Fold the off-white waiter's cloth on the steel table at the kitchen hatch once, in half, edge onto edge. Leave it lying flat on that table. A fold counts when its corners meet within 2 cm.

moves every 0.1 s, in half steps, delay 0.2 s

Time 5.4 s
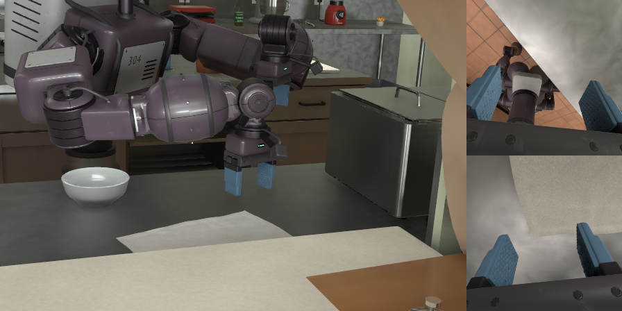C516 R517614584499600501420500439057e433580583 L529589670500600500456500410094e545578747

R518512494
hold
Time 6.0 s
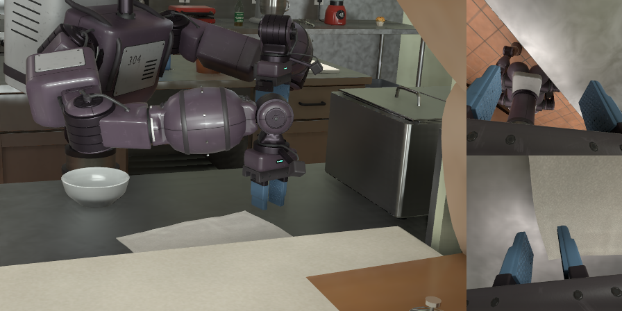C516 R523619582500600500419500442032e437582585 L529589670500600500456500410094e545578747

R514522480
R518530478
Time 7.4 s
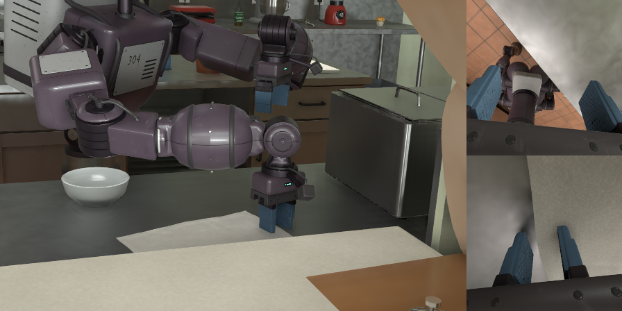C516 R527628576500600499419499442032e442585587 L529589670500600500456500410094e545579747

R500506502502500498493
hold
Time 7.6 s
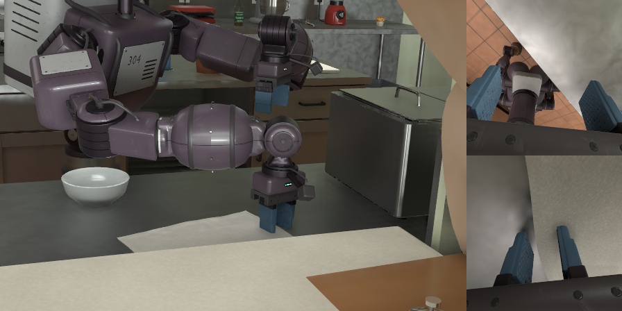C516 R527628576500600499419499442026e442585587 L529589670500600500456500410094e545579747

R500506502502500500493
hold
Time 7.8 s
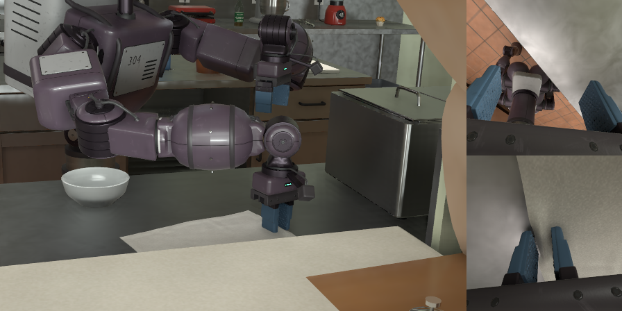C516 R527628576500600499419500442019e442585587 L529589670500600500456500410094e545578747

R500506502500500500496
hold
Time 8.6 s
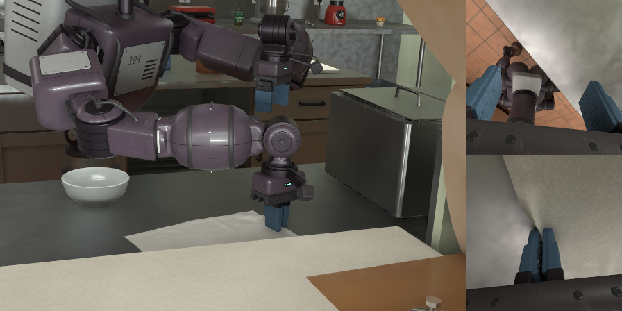C516 R527628576501600501419501442003e440585586 L529589670500600500456500410094e545578747

R478482486522500472500
R472486480524500470504
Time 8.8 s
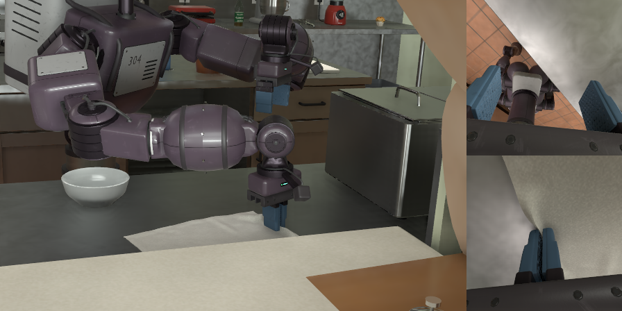C516 R526626575511599507419513442002e434586584 L529589670500600500456500410094e545578747

R466488474524500470500
R458488470522502472500
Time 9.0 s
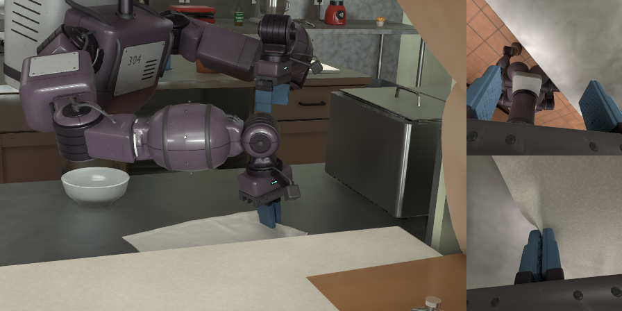C516 R523624574521596515422526444002e427587583 L529589670500600500456500410094e545578747

R452490466518502474500e428516495
R440496459514500482500
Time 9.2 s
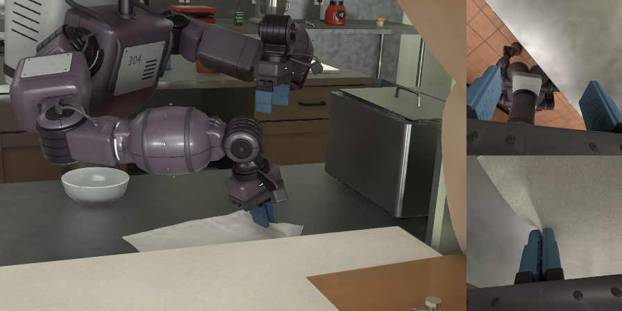C516 R519623571532592523425540447003e419588582 L529589670500600500456500410094e545578747

R430500451508500490500
R425500447504502494500
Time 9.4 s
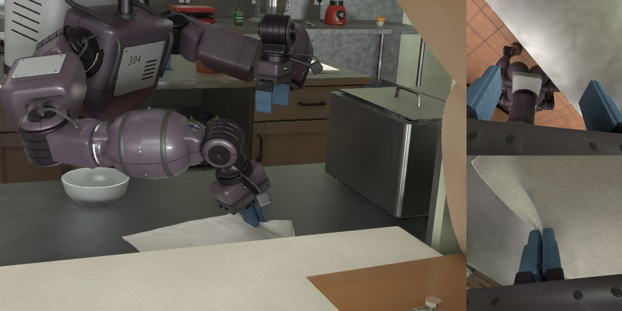C516 R514622567540587528429549450003e411589581 L529589670500600500456500410094e545578747

R424502449
R425502447
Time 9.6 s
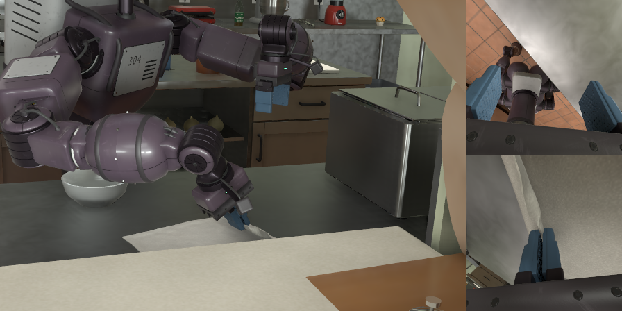C516 R506622561543585530430553451003e404588581 L529589670500600500456500410094e545578747

R425504447498500502500
R426506449494502510500
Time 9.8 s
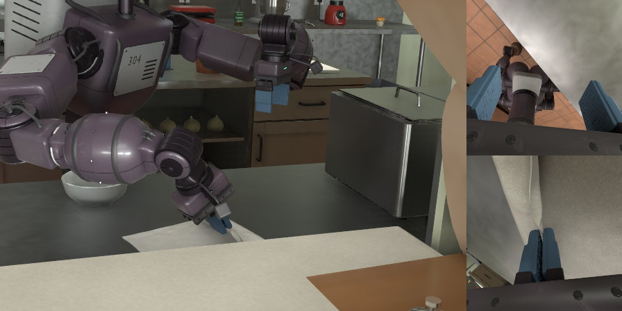C516 R497622556544585530431553452003e398586580 L529589670500600500456500410094e545578747

R428508451490502516500
R438510455488500518500
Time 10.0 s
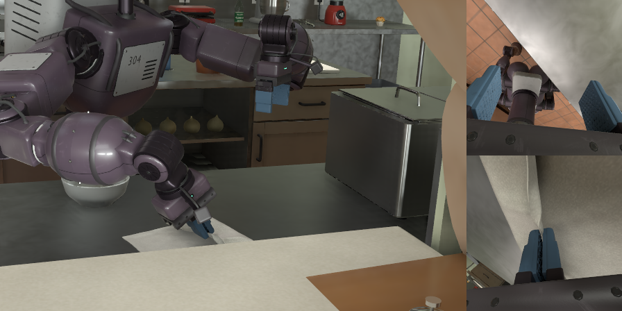C516 R489622550543585529430552451003e394583580 L529589670500600500456500410094e545578747

R448512462490500516500
R462510472492500512500
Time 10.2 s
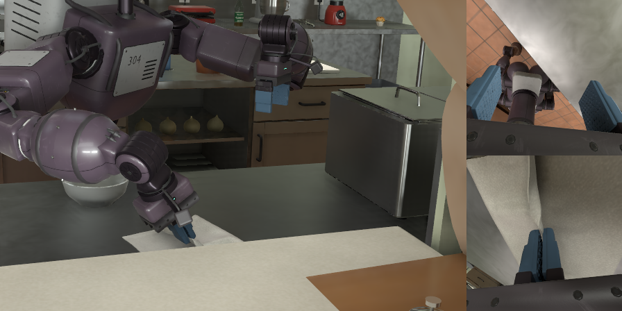C516 R482623545537589525427545450003e391580580 L529589670500600500456500410094e545578747

R474508484494500510500
R484506490496500508500
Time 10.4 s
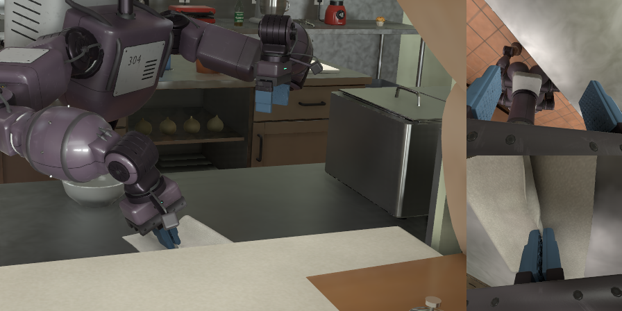C516 R477624541533592522424540448003e390578580 L529589670500600500456500410094e545578747

R492504494496500504500
R496502496
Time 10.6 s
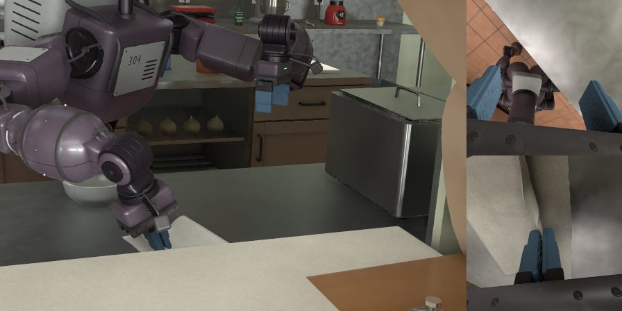C516 R474625539530593521423536447003e390578580 L529589670500600500456500410094e545578747

hold
hold
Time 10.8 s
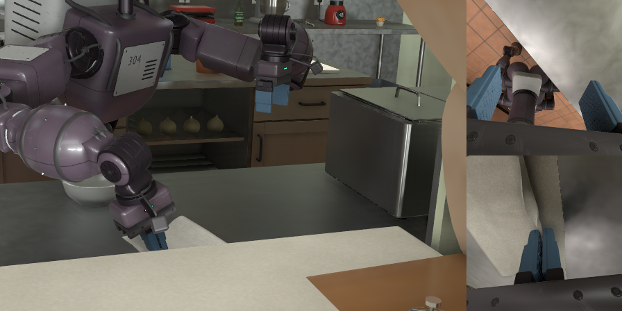C516 R473625539529594519423535447003e389577580 L529589670500600500456500410094e545578747

hold
R502500500500500502540
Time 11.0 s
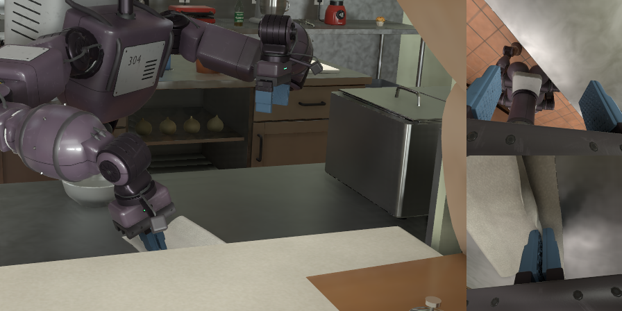C516 R473625539529594519423534447003e389577580 L529589670500600500456500410094e545578747

R500500500500500502540
R500500500500500500540
R500500500500500500540
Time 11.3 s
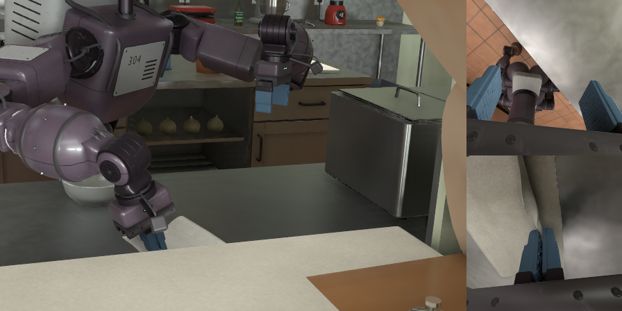C516 R473625539528594519422534447003e390577580 L529589670500600500456500410094e545578747

R500500500500500500529
hold
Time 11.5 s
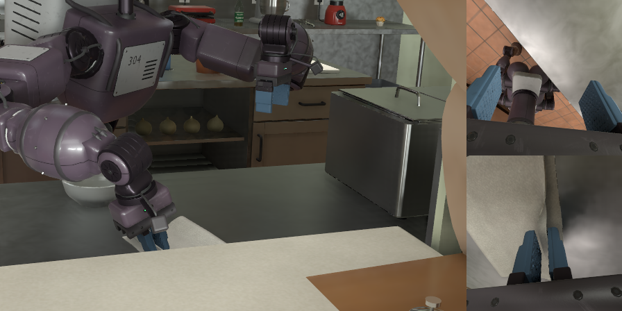C516 R473625539528594519422534447027e390577580 L529589670500600500456500410094e545578747

hold
hold
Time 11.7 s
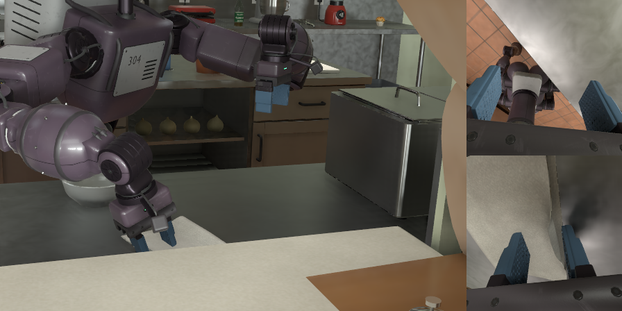C516 R473625539528594519422534447043e390577580 L529589670500600500456500410094e545578747

hold
hold
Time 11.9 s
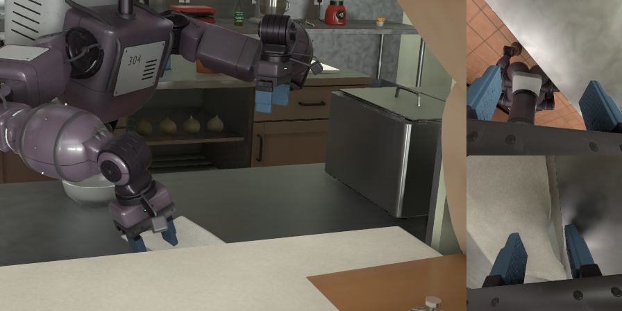C516 R473625539528594519422534447048e390577580 L529589670500600500456500410094e545578747

R494490496498500502500
R480472488496500506500
R468448490494500510500
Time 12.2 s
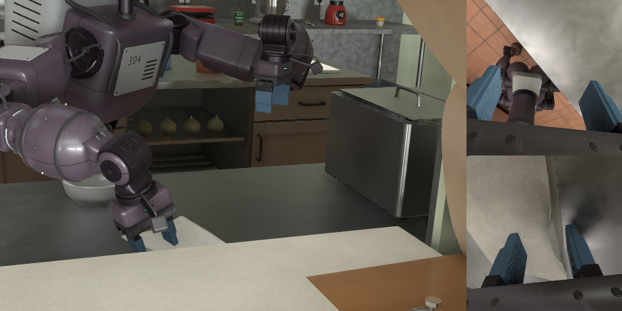C516 R473625539528594519422534447048e389577579 L529589670500600500456500410094e545578747

R464424504490498512500
R462414526488498516500
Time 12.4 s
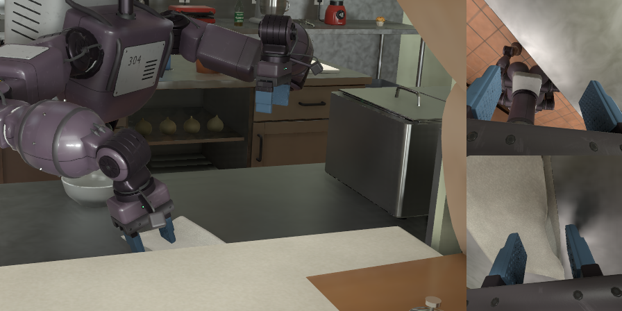C516 R470621537525595517421531446048e387572579 L529589670500600500456500410094e545578747

R462420548488500516500
R467440554492500514500
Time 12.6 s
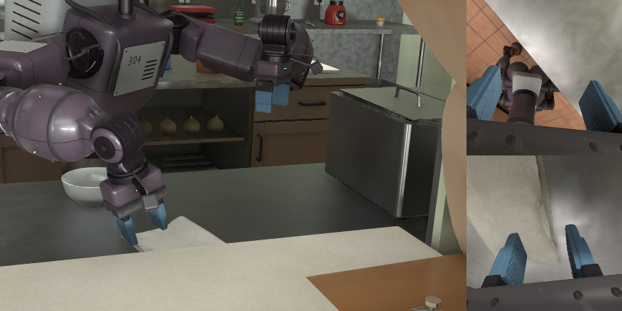C516 R467612538520597513420524444048e383563580 L529589670500600500456500410094e545578747

R476466544496500510500e474438514
R484482532496500508500
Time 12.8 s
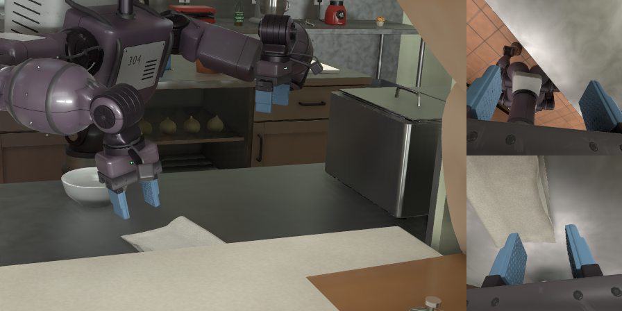C516 R463604544515599509419517444048e379553581 L529589670500600500456500410094e545578747

R484486528496498506500e492432516
R486484530498498506500e504398524
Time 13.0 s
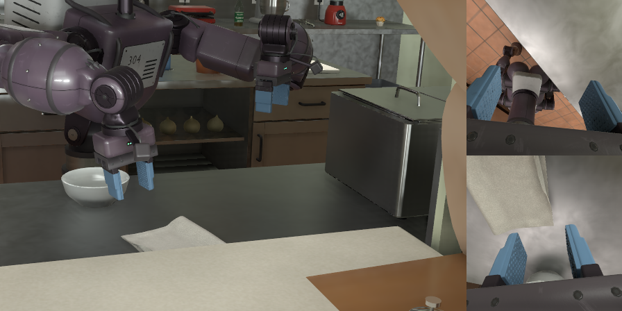C516 R461601549511599507419513443048e377548582 L529589670500600500456500410094e545578747

R488482532498498506500e524368536
R482480540496500508500e530366546
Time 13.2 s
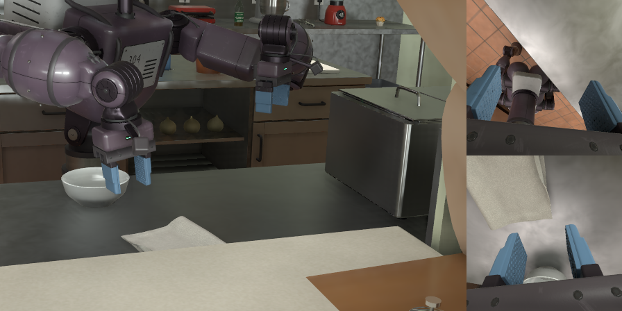C516 R459600552509599506419511442048e377537585 L529589670500600501456501410094e545578747

R475480554494500510500e520388550
R472482550494500508500
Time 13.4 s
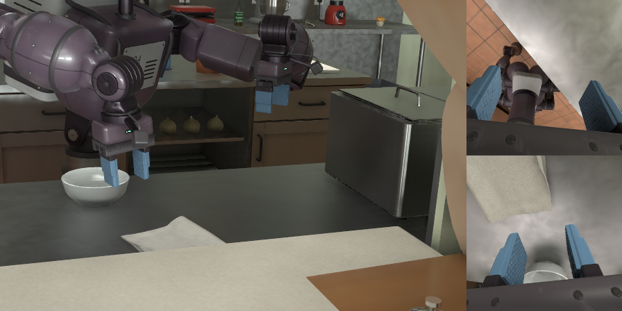C516 R458598556506600505419508442048e381522590 L529589670500600500456500410094e545578747

R478488538494500506500
R488494522498500504500
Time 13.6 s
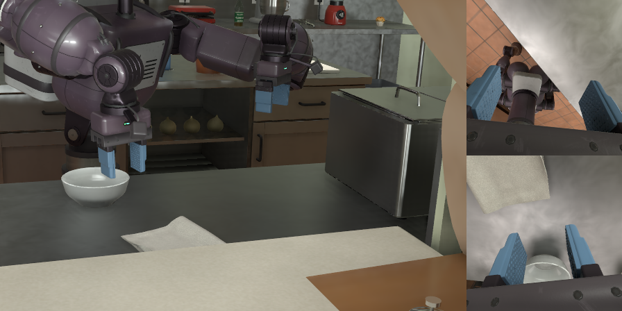C516 R455595562503600502419503442048e382513595 L529589670500600500456500410094e545578747

R494498510
hold
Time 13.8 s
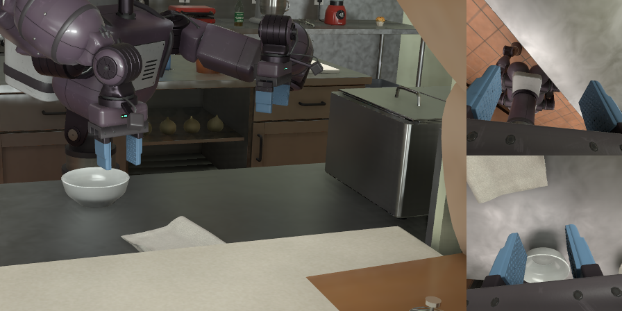C516 R453594565501600500418500442048e382509597 L529589670500600500456500410094e545578747

hold
hold
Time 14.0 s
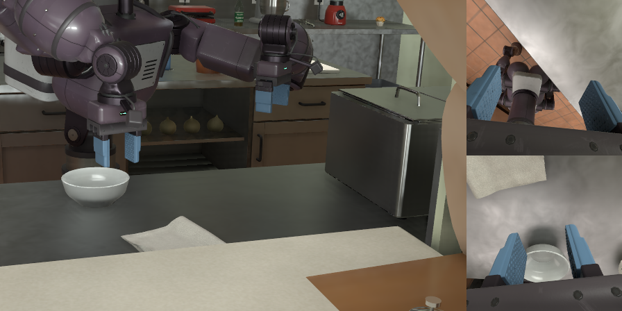C516 R452594566500600500418500442048e382509597 L529589670500600500456500410094e545578747

hold
hold
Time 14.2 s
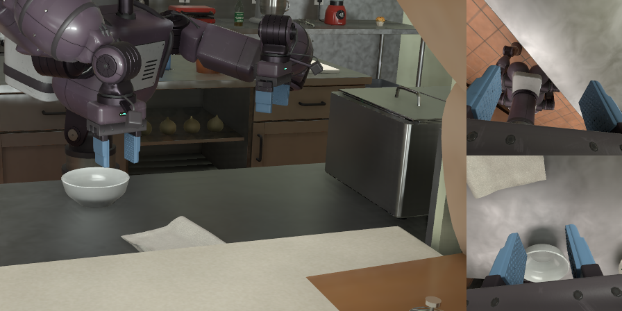C516 R452594566500600500419500442048e382509597 L529589670500600500456500410094e545578747

hold
hold
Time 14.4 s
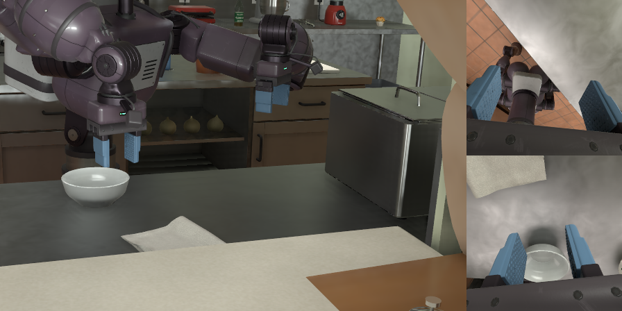C516 R452594566500600500419500442048e382509597 L529589670500600500456500410094e545578747

hold
hold
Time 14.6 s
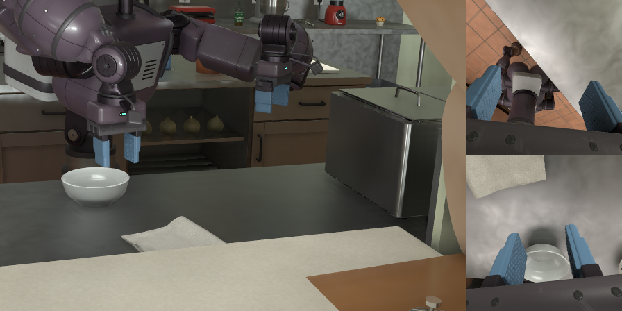C516 R452594566500600500419500442048e382509597 L529589670500600500456500410094e545578747

hold
hold
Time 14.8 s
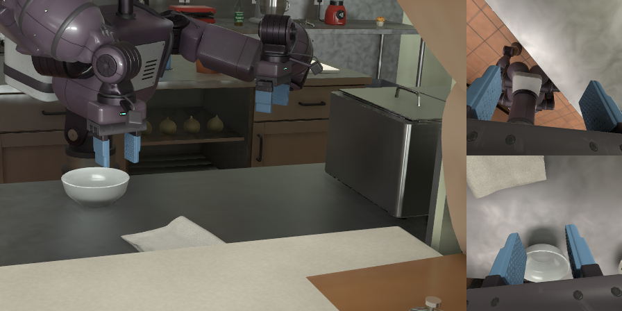C516 R452594566500600500419500442048e382509597 L529589670500600500456500410094e545578747

hold
hold
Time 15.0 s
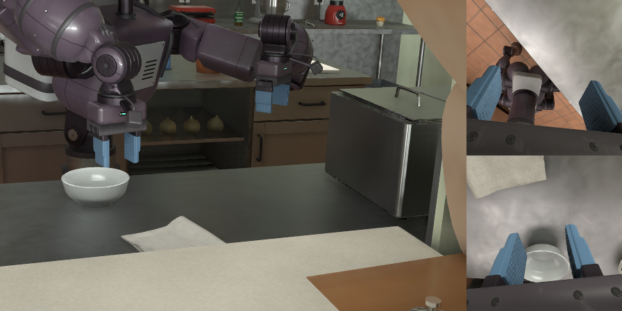C516 R452594566500600500419500442048e382509597 L529589670500600500456500410094e545578747

hold
hold
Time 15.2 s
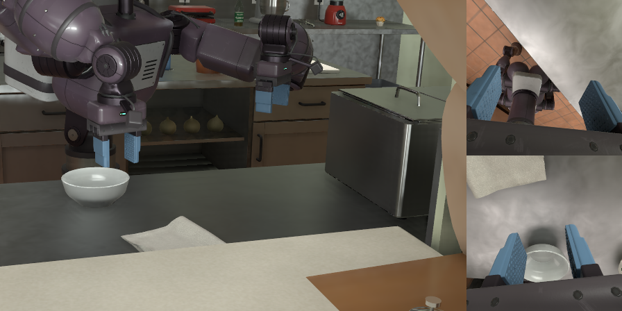C516 R452594566500600500419500442048e382509597 L529589670500600500456500410094e545578747

hold
hold
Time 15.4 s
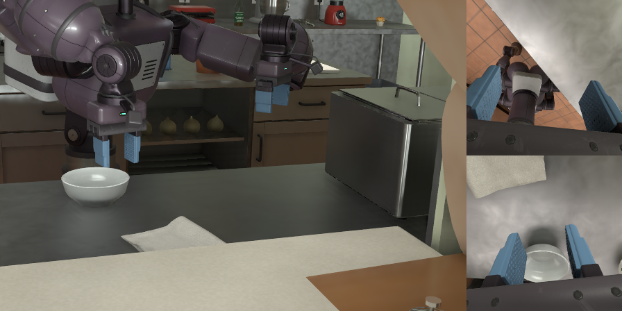C516 R452594566500600500419500442048e382509597 L529589670500600500456500410094e545578747

hold
hold
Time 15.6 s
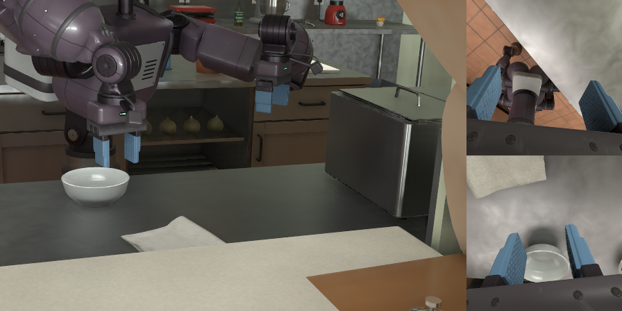C516 R452594566500600500419500442048e382509597 L529589670500600500456500410094e545578747

done
